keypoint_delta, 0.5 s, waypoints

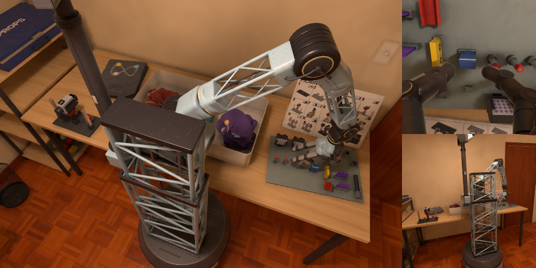R 569 1076 661, -1 100 0, -97 -1 24, 38, tips 0 -32 176, 30 123 159, 0 29 178, -30 125 157. Base. Camera 1181, 0 79 61, 100 0 0

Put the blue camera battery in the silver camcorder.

R505539504488502503497498500t500501500i500503497m500500500r500501500 B500500500
